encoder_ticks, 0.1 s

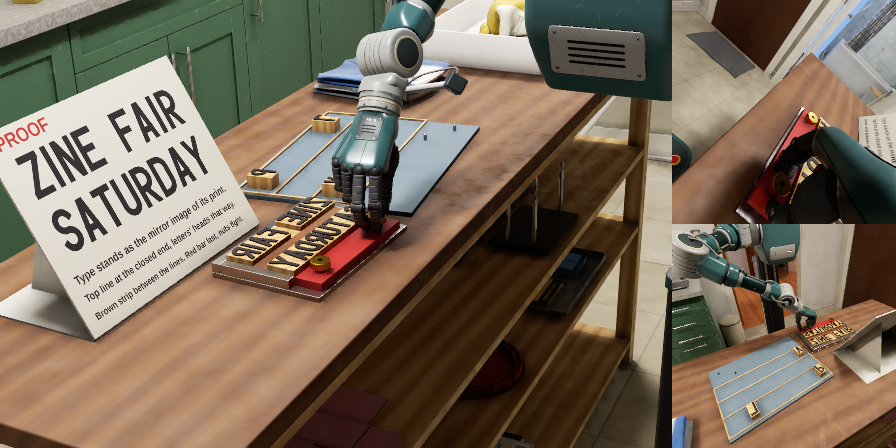R joints 88 41 -125 117 90 -24 -29, 359 -8 36, 0 0 -100, -11 99 0, 30, tips 15 24 125, 24 69 125, 6 70 125, -10 41 65, -22 39 58. Torso joints 783. Base. Camera -291 1236 664, 45 -79 -41, -88 -48 -5
3046,2511,631,3379,3067,1769,1717,30,15,24,125,24,69,125,6,70,125,-10,41,65,-22,39,58,783,0,0,2048

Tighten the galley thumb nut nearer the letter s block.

3023,2502,670,3343,3208,1703,1505,30,15,24,125,24,69,125,6,69,125,-10,40,66,-21,40,59,783,0,0,2048
